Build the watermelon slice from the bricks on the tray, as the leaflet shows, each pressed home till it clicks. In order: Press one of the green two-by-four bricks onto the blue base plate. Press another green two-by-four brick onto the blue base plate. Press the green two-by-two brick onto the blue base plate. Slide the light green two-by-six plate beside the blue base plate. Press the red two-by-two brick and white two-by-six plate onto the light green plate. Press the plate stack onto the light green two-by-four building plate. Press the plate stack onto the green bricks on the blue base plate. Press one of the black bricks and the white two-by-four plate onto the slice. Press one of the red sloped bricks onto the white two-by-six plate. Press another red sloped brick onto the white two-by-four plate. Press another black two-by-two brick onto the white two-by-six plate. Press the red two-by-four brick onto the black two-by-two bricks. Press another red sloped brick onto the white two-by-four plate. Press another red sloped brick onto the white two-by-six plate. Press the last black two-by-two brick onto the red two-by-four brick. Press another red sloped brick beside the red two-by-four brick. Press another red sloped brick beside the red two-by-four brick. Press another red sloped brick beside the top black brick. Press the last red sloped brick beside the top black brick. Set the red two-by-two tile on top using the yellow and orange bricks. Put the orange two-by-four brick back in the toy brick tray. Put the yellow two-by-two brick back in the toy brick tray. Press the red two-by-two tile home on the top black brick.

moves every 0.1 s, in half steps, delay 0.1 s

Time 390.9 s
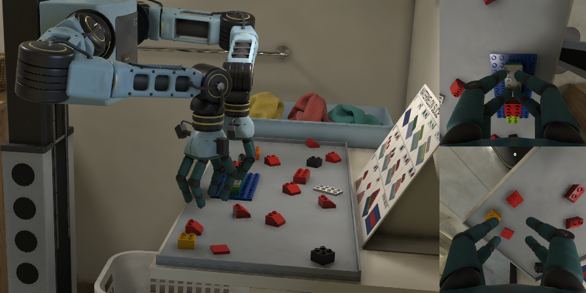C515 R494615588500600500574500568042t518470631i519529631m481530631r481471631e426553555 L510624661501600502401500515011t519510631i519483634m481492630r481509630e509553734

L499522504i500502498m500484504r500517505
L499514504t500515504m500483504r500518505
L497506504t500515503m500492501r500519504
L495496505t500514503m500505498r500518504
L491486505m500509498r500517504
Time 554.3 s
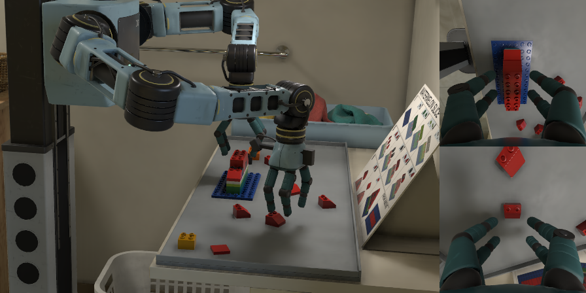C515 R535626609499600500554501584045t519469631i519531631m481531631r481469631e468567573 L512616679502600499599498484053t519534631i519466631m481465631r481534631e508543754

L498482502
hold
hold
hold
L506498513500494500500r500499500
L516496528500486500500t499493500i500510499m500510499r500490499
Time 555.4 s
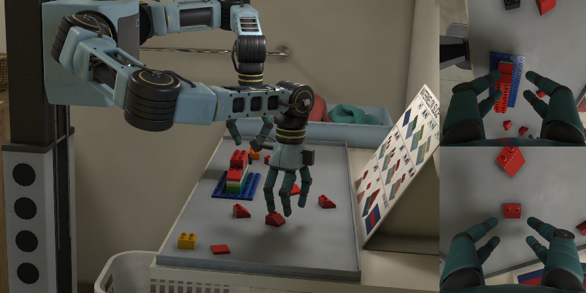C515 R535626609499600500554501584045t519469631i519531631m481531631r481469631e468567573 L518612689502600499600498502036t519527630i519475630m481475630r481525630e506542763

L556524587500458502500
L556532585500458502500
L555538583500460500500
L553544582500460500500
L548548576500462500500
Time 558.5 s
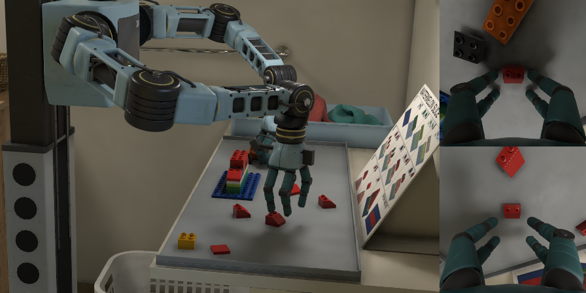C515 R535626609499600500554501584045t519469631i519531631m481531631r481469631e468567573 L537635719501600499587500550046t519531631i519469631m481469631r481531631e498551779

L498502500
hold
L498500500
hold
Lm500499500
hold
Lt500495500i500505500m500505500r500495500
hold
Lt500495500
Lt500495500i500505500m500505500r500495500
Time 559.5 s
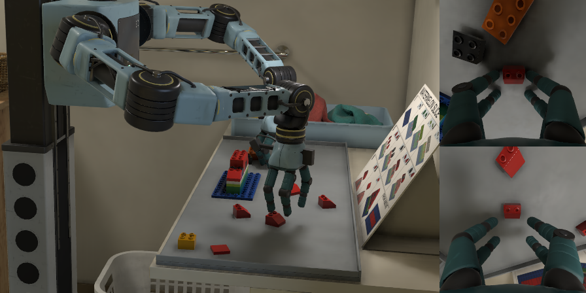C515 R535626609499600500554501584045t519469631i519531631m481531631r481469631e468567573 L537635719501600499587500550039t519527631i519472631m481472631r481528631e498552779

Lt500495500i500505500m500505500r500495500
Lt500495500i500505500m500505500r500495500
Lt500495500i500505500m500505500r500495500
Lt500495500i500505500m500505500r500495500
Lt500499500i500501500m500505500r500495500
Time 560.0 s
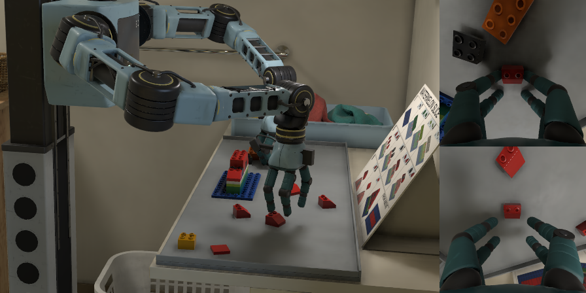C515 R535626609499600500554501584045t519469631i519531631m481531631r481469631e468567573 L537635719501600499587500550030t519522631i519477631m481477631r481522631e498552779

Lm500505500r500495500
Li500500499m500505500r500495500
Lm500505500r500495500
Lm500505500r500495500
Lm500505500r500495500
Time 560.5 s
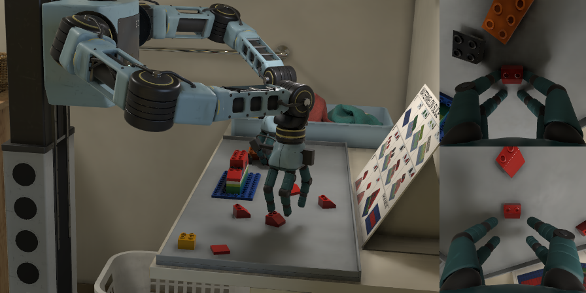C515 R535626609499600500554501584045t519469631i519531631m481531631r481469631e468567573 L537635719501600499587499550030t519522631i519476631m481484631r481515631e498552779

Lm500505500r500495500
L498496500m500505500r500495500
L498492500i500500501m500505500r500495500e502492498
L498486500m500505500r500495500
L498478500m500505500r500495500
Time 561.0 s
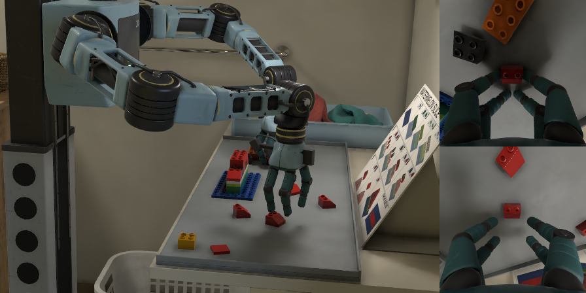C515 R535626609499600500554501584045t519469631i519531631m481531631r481469631e468567573 L537634719501600499587500550031t519522631i519475631m481491631r481508631e498551779

L498472500t500495499i500507499m500505498r500495498
L498466502t500485495i500522492m500518490r500482490
L498464500t500476489i500536483m500531478r500469478
L498466500t500471484i500543474m500537469r500463469
L498476500t500472485
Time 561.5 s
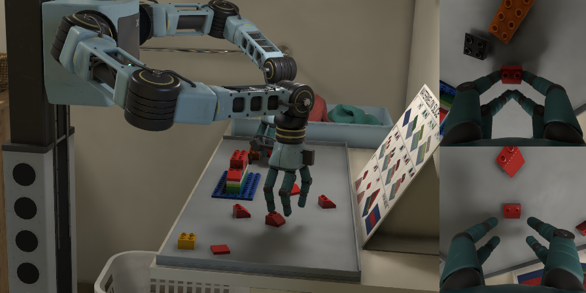C515 R535626609499600500554501584045t519469631i519531631m481531631r481469631e468567573 L537628719501600499587499550025t519519630i519477631m481495630r481504630e497549780

Lt500473486
Lm500536471
Lt500474487
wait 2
Lt500475489m500503497r500497496
Lm500491501r500508500
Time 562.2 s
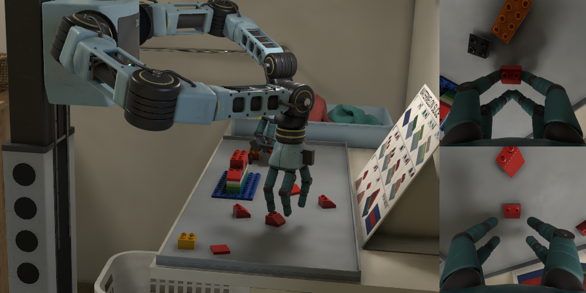C515 R535626609499600500554501584045t519469631i519531631m481531631r481469631e468567573 L537626719501600499587500550025t519518630i519477631m481495630r481504630e497548781

Lr500509500
Lm500490502r500511502
Lm500489501r500512502
Lm500489501r500512502
Lm500489501r500511501
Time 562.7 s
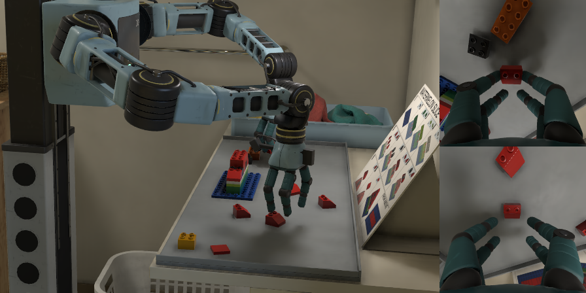C515 R535626609499600500554501584045t519469631i519531631m481531631r481469631e468567573 L537626719501600499587500550025t519518630i519477631m481483631r481517631e497548781

hold
hold
hold
hold
L495486493500504500500
L489472481500508500500
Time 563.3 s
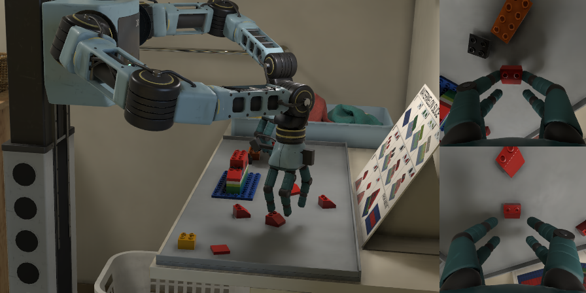C515 R535626609499600500554501584045t519469631i519531631m481531631r481469631e468567573 L537626719501600499587500550025t519518630i519477631m481474632r481526632e497548781

L481456462500514500500
L473446445500520502500
L465450430500524502500
L461458418500526502500e528478450
L460468410500526502500
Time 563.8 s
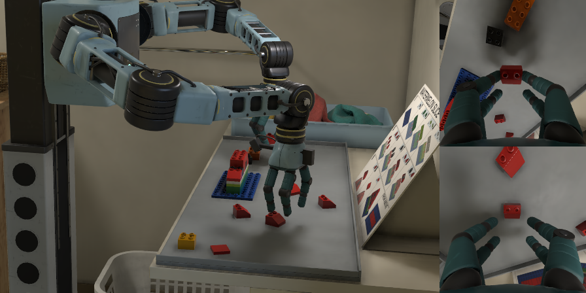C515 R535626609499600500554501584045t519469631i519531631m481531631r481469631e468567573 L533617709500600499592500539025t519518630i519477631m481474632r481526632e499545777

L460474409500526502500
L457478407498526502500
L456480409498526502500
L453484407498526502500
L453486407498528502500
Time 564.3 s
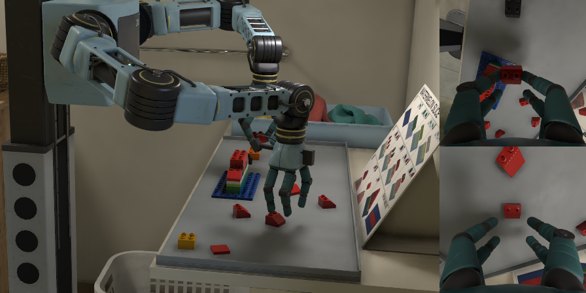C515 R535626609499600500554501584045t519469631i519531631m481531631r481469631e468566573 L524612690499600500598501521025t519518630i519477631m481474632r481526632e505542764

L455492405500528502500
L455498407500528502500
L455500407498528502500
L453504407498526502500
L456510411498526500500
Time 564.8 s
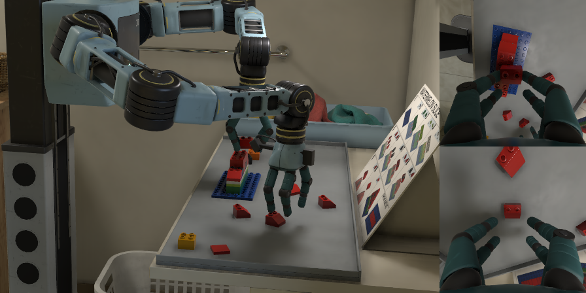C515 R535626609499600500554501584045t519469631i519531631m481531631r481469631e468566573 L515611670497600501600503501025t519518630i519478631m481474632r481526632e509542746

L459518419498526500500
L468526438498522500500
L479532460498516500500
L489524481
hold
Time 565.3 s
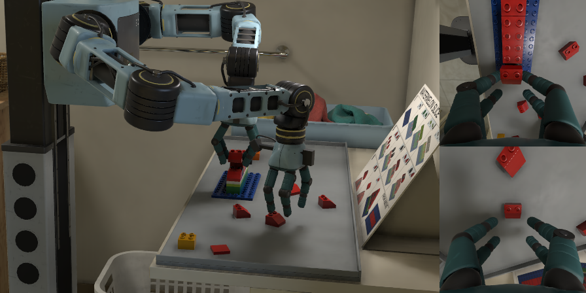C515 R535626609499600500554501584045t519469631i519531631m481531631r481469631e468566573 L508616656496600501599504485025t519518630i519478631m481474632r481526632e509546731

L498504500
hold
hold
hold
L498498502
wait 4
L499500504
hold
hold
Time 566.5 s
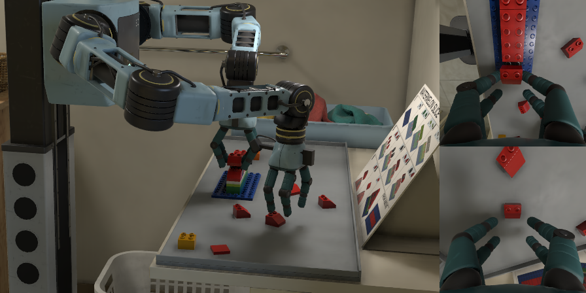C515 R535626609499600500554501584045t519469631i519531631m481531631r481469631e468566573 L508617655496600500599504484025t519518630i519478631m481474632r481526632e509547730

hold
L501502504
R498498502 L503504506500498498500
L503506508
L501506508
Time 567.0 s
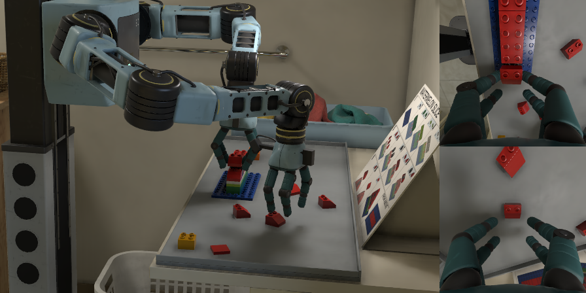C515 R535626609499600500554501584045t519469631i519531631m481531631r481469631e468566573 L508618656497600500599503485025t519518630i519478631m481474632r481526632e509547730

L499506508500500500500
hold
L499504506
hold
hold
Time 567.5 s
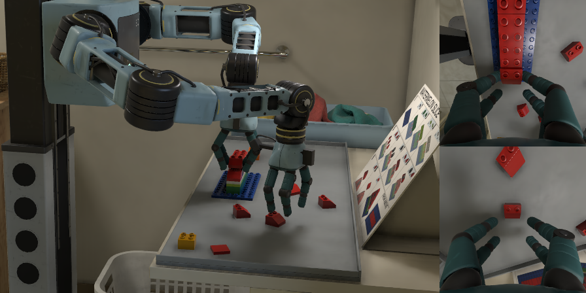C515 R535626609499600500554501584045t519469631i519531631m481531631r481469631e468566573 L509619657497600500599503485025t519518630i519478631m481474632r481526632e509547731

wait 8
L496500503
L496502503
hold
hold
hold
L498500502
L499502504
hold
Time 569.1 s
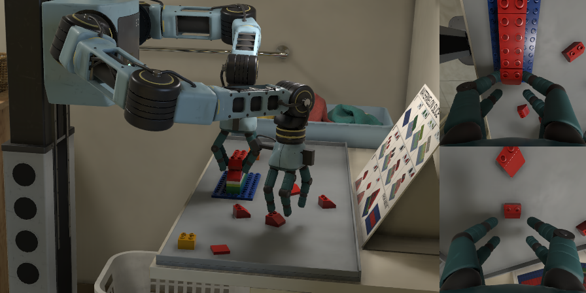C515 R535626609499600500554501584045t519469631i519531631m481531631r481469631e468566573 L509619657497600501599503485025t519518630i519478631m481474632r481526632e509548731

L499504504
hold
L498504502
L498504502
hold
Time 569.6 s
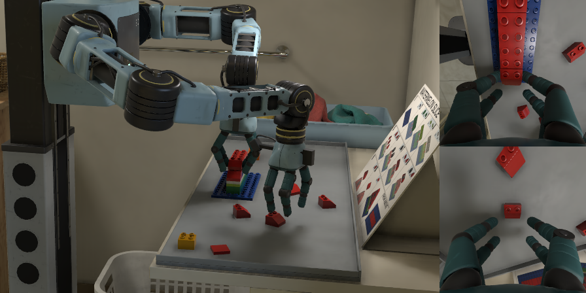C515 R535626609499600500554501584045t519469631i519531631m481531631r481469631e468566573 L509620657497600501599503485025t519518630i519478631m481474632r481526632e509548731

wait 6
L498506502
L498510502
L498512502
L498514502
L498514502
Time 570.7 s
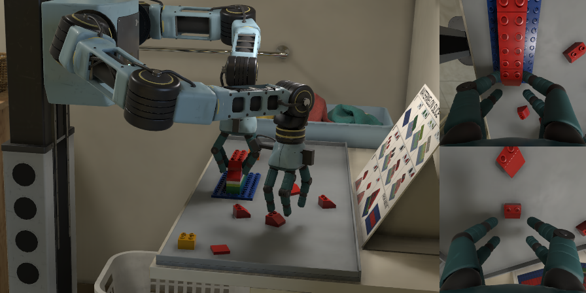C515 R535626609499600500554501584045t519469631i519531631m481531631r481469631e468566573 L508621657497600501599503485025t519518630i519478631m481474632r481526632e509548731

Re504500501 L498514502e499500496
L498518502
L498520502
hold
hold
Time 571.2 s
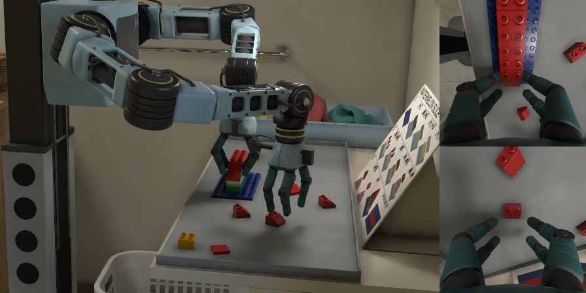C515 R535626609500600500554501584045t519469631i519531631m481531631r481469631e469566573 L508621657497600501599503485024t519518630i519478631m481474632r481526632e509548730

hold
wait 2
L499512504t500487496i500524491m500495500r500506500
L499508504t500501500i500501500m500499500r500499500
L499504504t500502500i500498500m500498500r500502500
L499500504t500504500i500496500m500497500r500502500
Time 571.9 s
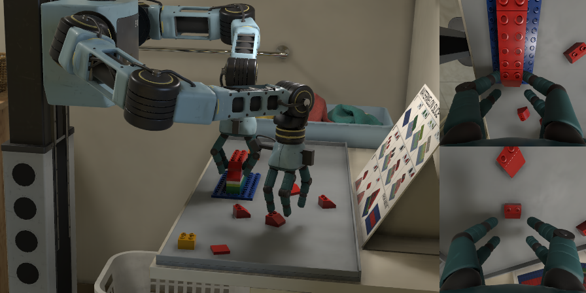C515 R535626609499600500554501584045t519469631i519531631m481531631r481469631e469566573 L508622657497600502599503485027t519520630i519477631m481472632r481528632e509547730

L498494502t500510500i500491500m500494499r500507499
Lt500512500i500491500m500496499r500505499
L498494500t500508500i500494500r500502499
L498492502i500498500
L500482502t500500501m500501500
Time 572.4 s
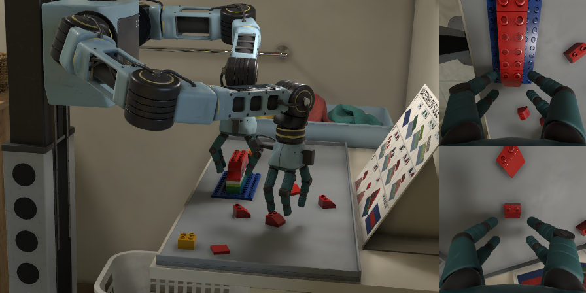C515 R535626609499600500554501584045t519469631i519531631m481531631r481469631e468566573 L508621657497600501599503485048t519531630i519468631m481468631r481532631e509547731

L498470502t500500501i500501500
L498458502
L496452503
L496462503
hold
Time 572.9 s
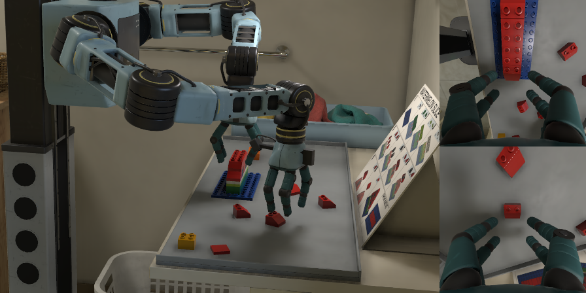C515 R535626609499600500554501584045t519469631i519531631m481531631r481469631e468566573 L509614657497600500599503485047t519531631i519468631m481468631r481532631e509544732

hold
hold
hold
L500496518500498500500r500499500
L505494540500492500500
L509494569500488498500
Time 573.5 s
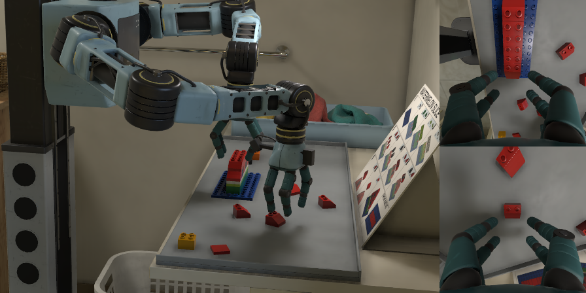C515 R535626609499600500554501584045t519469631i519531631m481531631r481469631e468566573 L508612658497600501599503485047t519531631i519468631m481469631r481532631e509543732

L512498593500484498500
L514504607500484498500
L515508613500484498500
L513512615500484500500
L515514615500484500500
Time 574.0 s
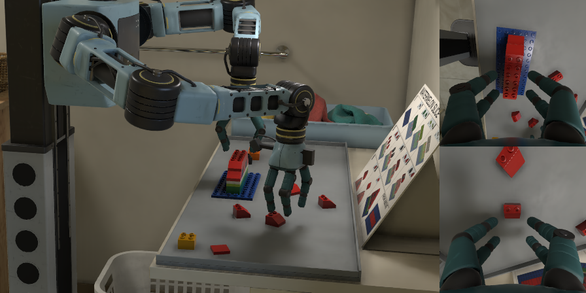C515 R535626609499600500554501584045t519469631i519531631m481531631r481469631e468566573 L511612675499600499600501495047t519531631i519468631m481469631r481531631e509542750

L513520615500484500500
L515524613500486500500
L515528613502486500500
L515532611502484498500e453510587
L514538607502484498500
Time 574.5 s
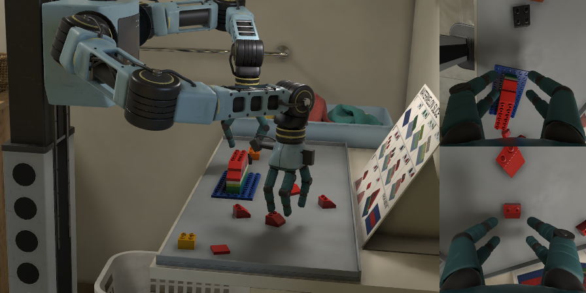C515 R535626609499600500554501584045t519469631i519531631m481531631r481469631e468566573 L515617699499600498600501506047t519531631i519468631m481469631r481531631e502543773

L513542599500484498500
L509542580500488500500
L506538558502492500500
L502526532502496500500
hold
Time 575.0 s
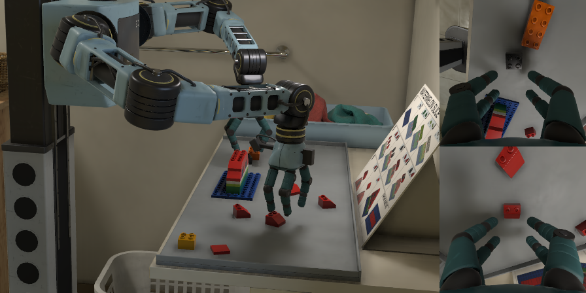C515 R535626609499600500554501584045t519469631i519531631m481531631r481469631e468566573 L518625718500600498599500516047t519531631i519468631m481469631r481531631e492547787

hold
hold
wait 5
L498498498
hold
hold
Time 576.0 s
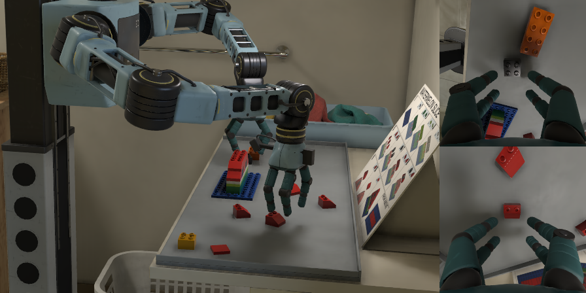C515 R535626609499600500554501584045t519469631i519531631m481531631r481469631e468566573 L518627719500600499599500517047t519531631i519468631m481469631r481531631e492547787

hold
L498504500
L496510503
L496520503500498500500
L496528503
L496532503
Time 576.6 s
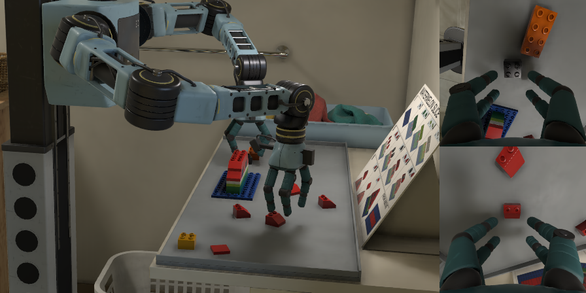C515 R535626609499600500554501584045t519469631i519531631m481531631r481469631e468566573 L518629719500600499598500517047t519531631i519468631m481469631r481531631e492548787

L496534503
L496528501
L496520501
L498510500
L498506500
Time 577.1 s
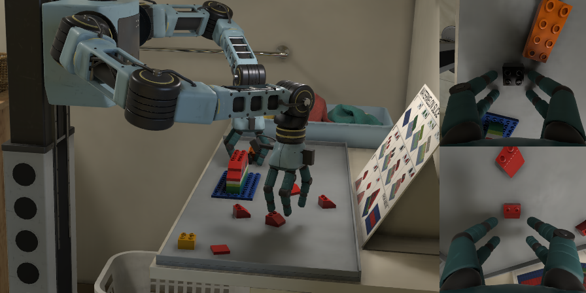C515 R535626609499600500554501584045t519469631i519531631m481531631r481469631e468566573 L518635719500600499598500518047t519531631i519468631m481469631r481531631e493551786

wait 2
L498500500t500495500i500505500m500505500r500495500
hold
Lr500495500
Lt500494500i500505500m500506500r500495500
Lt500494500i500505500m500506500r500495500
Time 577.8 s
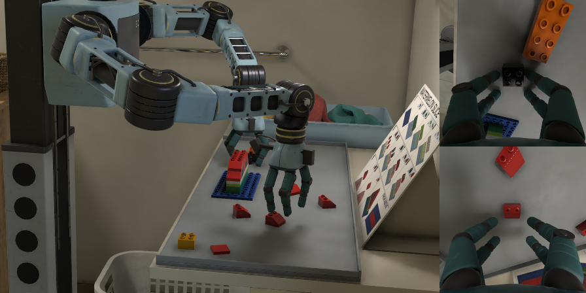C515 R535626609499600500554501584045t519469631i519531631m481531631r481469631e468566573 L518635719500600499598500518040t519528631i519472631m481471631r481527631e493551786

Li500505500m500506500r500495500
Lt500494500i500505500m500506500r500495500
Lt500494499i500505500m500506499r500495500
Lt500494499i500502500m500506499r500495500
Lt500499499i500499500m500506499r500495500
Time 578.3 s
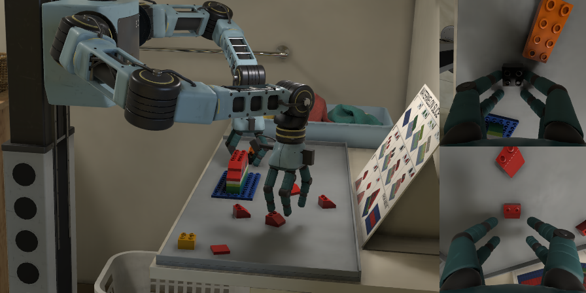C515 R535626609499600500554501584045t519469631i519531631m481531631r481469631e468566573 L518635719500600499598500518029t519523632i519477631m481478632r481521631e493551786

Lm500505500r500495500
Lm500504500r500495500
Lm500504500r500495500
Li500501500m500504500r500495500
Li500501500m500504500r500494500
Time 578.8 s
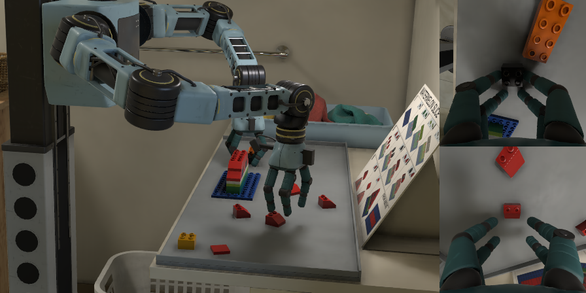C515 R535626609499600500554501584045t519469631i519531631m481531631r481469631e468566573 L518635719500600499598500518030t519523631i519476631m481485631r481516631e493551786

L496500501500500500500m500504500r500494499
L496496501m500504500r500493499
L496492501m500504500r500492499
L498482500m500504500e502488500
L500476500m500504500r500495500
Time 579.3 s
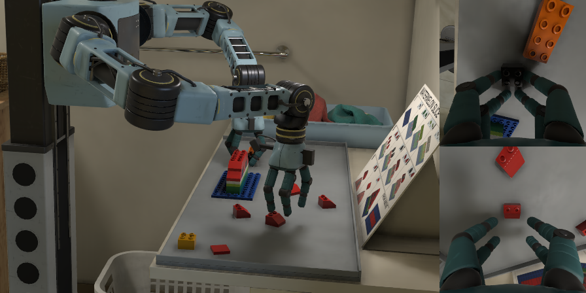C515 R535626609499600500554501584045t519469631i519531631m481531631r481469631e468566573 L517634720500600499598500518030t519522631i519476631m481490631r481510631e492551787

L500470500m500504500r500496500
L498466500t500493498i500512496m500509495r500490495
L498464500t500483494i500527489m500523486r500477485
L498468500t500474488i500539479m500534474r500466473
Lt500472486i500541476m500536471r500464470
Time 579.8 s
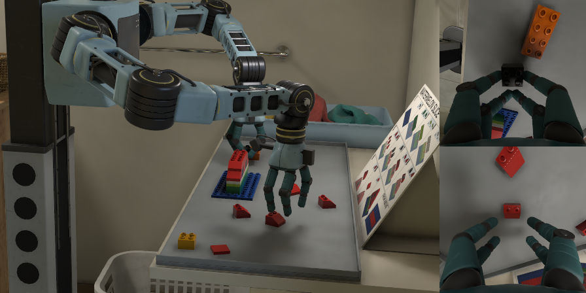C515 R535626609499600500554501584045t519469631i519531631m481531631r481469631e468566573 L518628720501600498598500518027t519521630i519478631m481494630r481505631e492548788

hold
hold
Li500541475
hold
Lt500475490m500520487r500480487
Lm500491500r500508500
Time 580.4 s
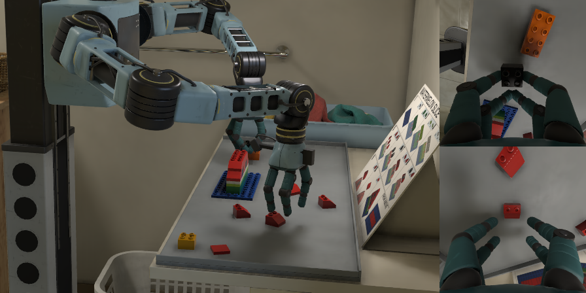C515 R535626609499600500554501584045t519469631i519531631m481531631r481469631e468566573 L518626719500600499598500518025t519520630i519479631m481495630r481504630e491547788

Lm500489502r500511502
Lm500488502r500511502
Lm500486503r500513503
Li500541476m500487502r500512502
Lm500487501r500512501
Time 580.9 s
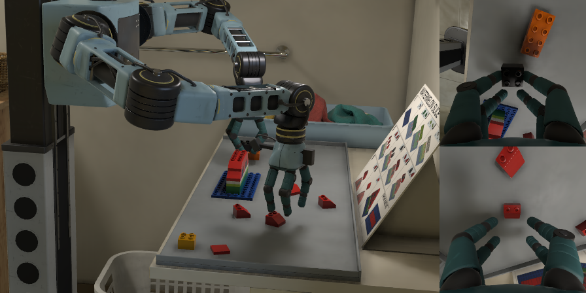C515 R535626609499600500554501584045t519469631i519531631m481531631r481469631e468566573 L518626719500600499598500518025t519520630i519479630m481481632r481517632e491547788

Lm500488500r500511500
hold
hold
hold
hold
L497486490500502500500
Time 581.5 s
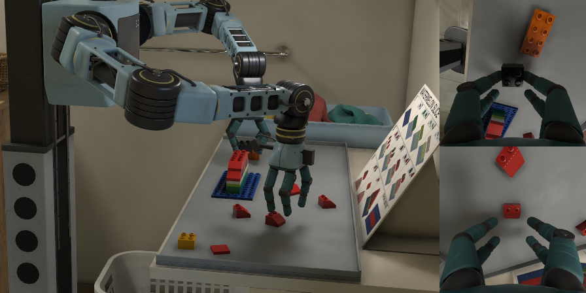C515 R535626609499600500554501584045t519469631i519531631m481531631r481469631e468566573 L518626719500600499598500518025t519520630i519479631m481468632r481529632e491547788

L495474478500504500500
L493454461500506500500
L488444443500508500500
L486442427500512500500
L485448417500516500500e542472436
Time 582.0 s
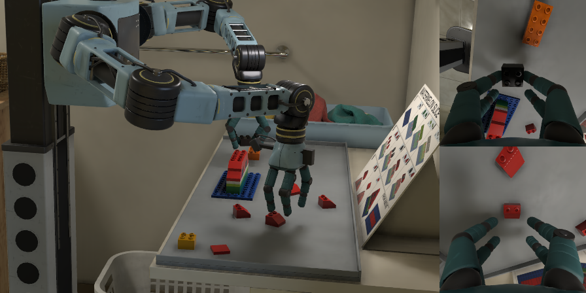C515 R535626609499600500554501584045t519469631i519531631m481531631r481469631e468566573 L517620714500600499599500515025t519520630i519479631m481467632r481529632e494545785

L486458411500518500500
L486464407500518500500
L485472405500518500500
L483478403500518502500
L483484399500520500500
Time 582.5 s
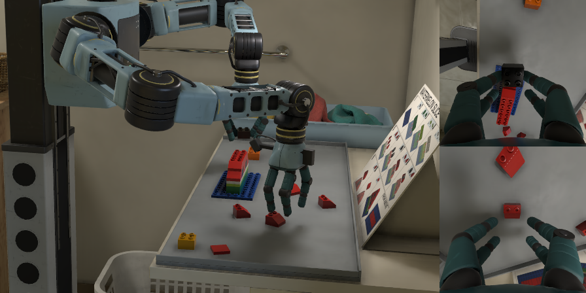C515 R535626609499600500554501584045t519469631i519531631m481531631r481469631e468567573 L514611696500600500600500503025t519520630i519479631m481467632r481529632e503540770

L481488400498520500500
L481496402498518500500
L482504408498518500500
L486516427500514500500
L491522451500510500500
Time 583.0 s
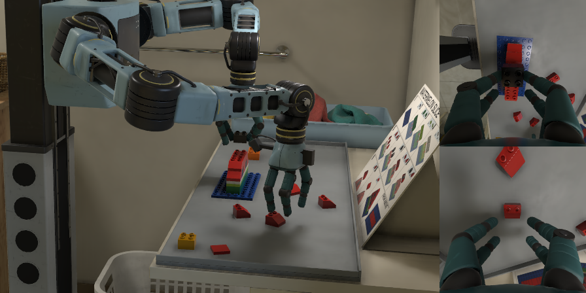C515 R535626609499600500554501584045t519469631i519531631m481531631r481469631e468567573 L511609675499600500599501489025t519520630i519479630m481467632r481529632e509540750

L495518474
L497510490498502498500
hold
hold
hold
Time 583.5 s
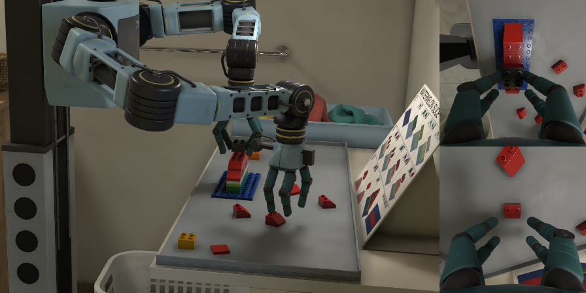C515 R535626609499600500554501584045t519469631i519531631m481531631r481469631e468567573 L510612668499600500599501485025t519520630i519479630m481467632r481529632e509542743

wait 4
L499498504
hold
hold
hold
L498502502
hold
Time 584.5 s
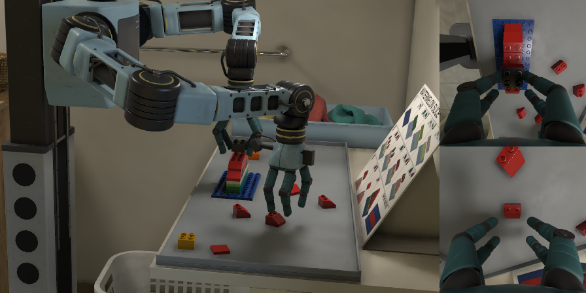C515 R535626609499600500554501584045t519469631i519531631m481531631r481469631e468567573 L510612668500600500599500485025t519520630i519479630m481467632r481529632e509542743

L498506502502500500500
L498508502
L498508502
L498506502
hold
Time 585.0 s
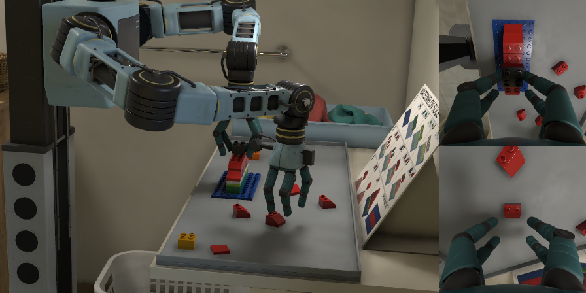C515 R535626609499600500554501584045t519469631i519531631m481531631r481469631e468567573 L510614668500600501599501485025t519520630i519479630m481467632r481529632e509543743

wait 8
L498500500
L496502501500498500500
hold
hold
L498500500
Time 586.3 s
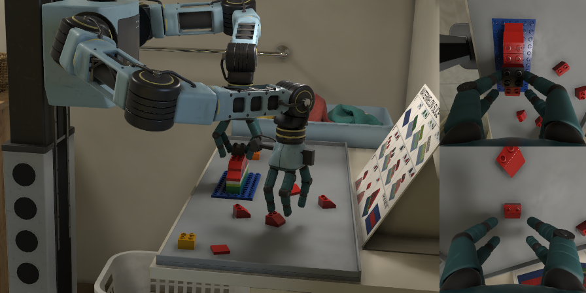C515 R535626609499600500554501584045t519469631i519531631m481531631r481469631e468567573 L510615668500600501599501485025t519520630i519479630m481467632r481529632e509543742

hold
L500502502
hold
L498504502
hold
L498504502
